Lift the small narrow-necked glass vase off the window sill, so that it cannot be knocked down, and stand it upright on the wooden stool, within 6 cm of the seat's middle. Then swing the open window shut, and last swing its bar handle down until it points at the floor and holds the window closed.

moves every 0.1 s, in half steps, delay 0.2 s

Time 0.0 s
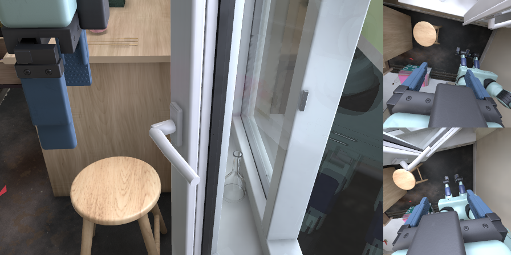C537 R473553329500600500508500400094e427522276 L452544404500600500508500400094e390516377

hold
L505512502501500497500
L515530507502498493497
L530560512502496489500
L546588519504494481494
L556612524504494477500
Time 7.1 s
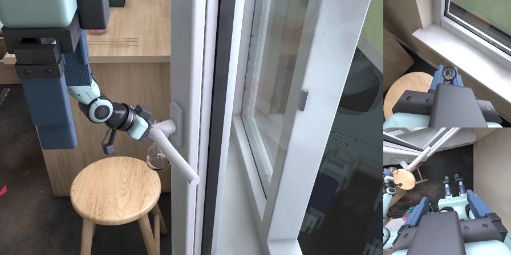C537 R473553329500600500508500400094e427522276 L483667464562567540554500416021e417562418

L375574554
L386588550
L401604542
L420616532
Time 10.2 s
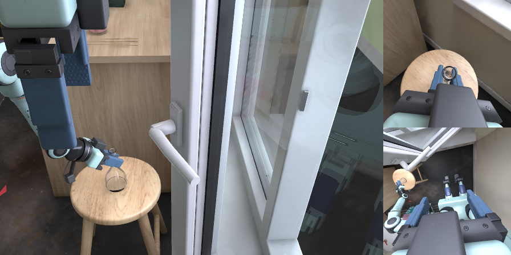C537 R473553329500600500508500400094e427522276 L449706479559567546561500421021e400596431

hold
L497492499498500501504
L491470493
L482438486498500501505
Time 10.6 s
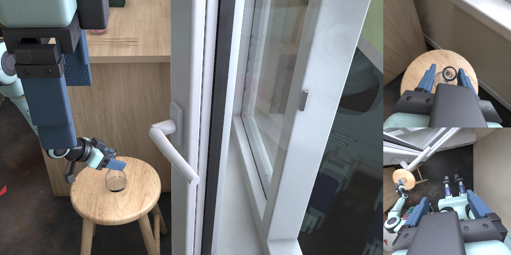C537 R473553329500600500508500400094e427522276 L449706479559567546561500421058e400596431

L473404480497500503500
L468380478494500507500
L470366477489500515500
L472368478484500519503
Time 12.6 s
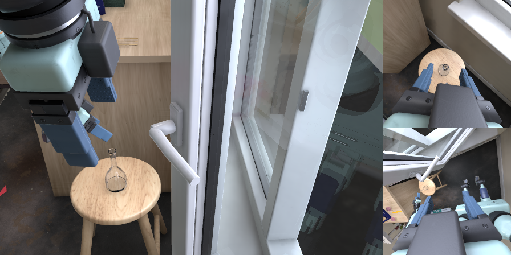C537 R478562333513595529489530405073e421518263 L441671473549579537561500421066e396557423

R538550520561542481494
R537550518561542481500
R536546516559540482494
R530540512551534483500
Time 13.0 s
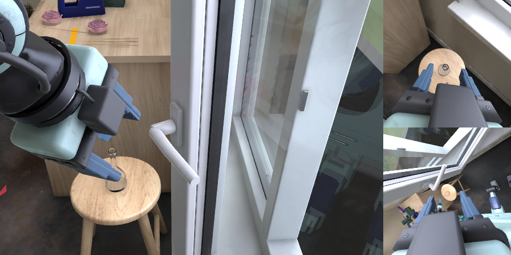C537 R483570336530580552475559423061e415517252 L441671473549579537561500421066e396557423

R524530508542528486500
R519524506532522490500
R515522505529518491500
R515522507529518491495e500496517
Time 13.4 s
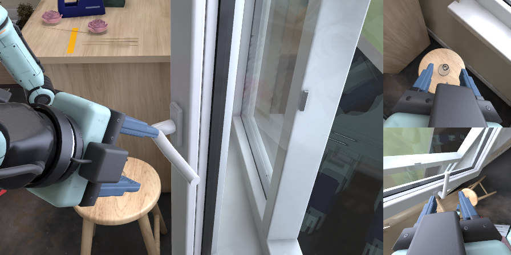C537 R488576338547561564469579447055e413517247 L441671473549579537561500421066e396557423

R516526509532522490500e501494532
R521528509538526488500e507494542
R521526505536526488500e511496547
R522522500532522488500
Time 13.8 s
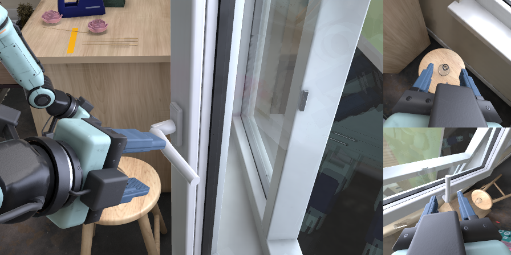C537 R490580339555548568468587464050e413517249 L441671473549579538561500421066e396557423

R516514498522516491500
R508510499513510495503
R504504499
R500502500502502499495
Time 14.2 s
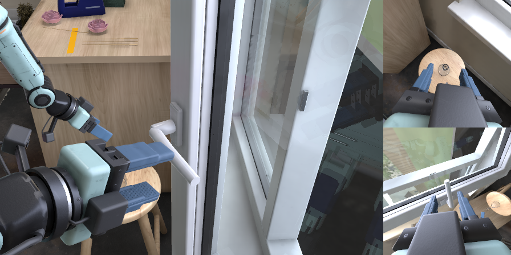C537 R493583340565534568470594482052e415517256 L441671473549579537561500421066e396557423

R500500500500500500500
hold
hold
hold
R514508514
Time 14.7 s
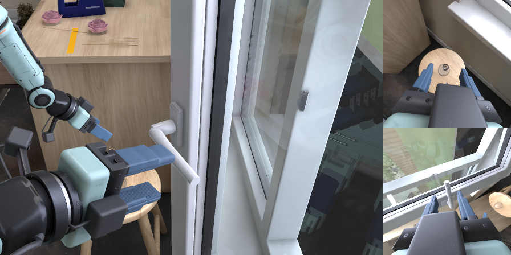C537 R493583340566533567470594483048e416517257 L441671473549579537561500421066e396557423

R530516527500500500496
R545528545
R555532554500500500496
R552530551
R544524543
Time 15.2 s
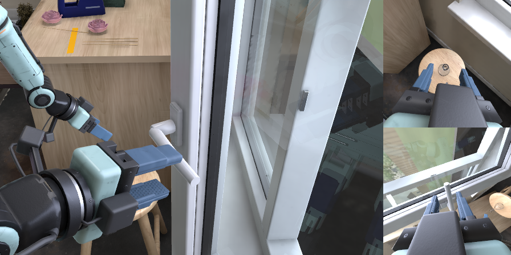C537 R496585343566533567470594483044e418517262 L441671473549579537561500421066e396557423

R528516530
hold
hold
R501500502500500500460
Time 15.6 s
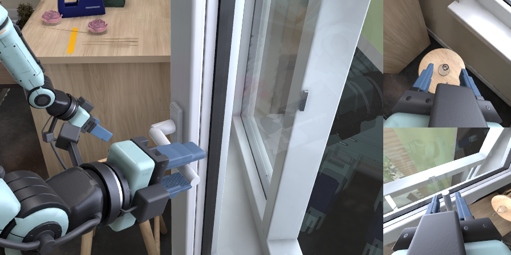C537 R504589350566533567470594483040e424520271 L441671473549579537561500421066e396557423

R500500500
hold
hold
hold
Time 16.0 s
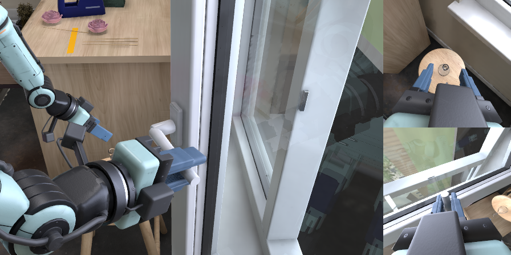C537 R504590351566533567470594483020e425520272 L441671473549579537561500421066e396557423

hold
hold
hold
R502496499
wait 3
R521496511500506500500
R546496525500516500500
R582496541500528500500
R610496552500538500500e504534629
R629498553500544500500e500550652
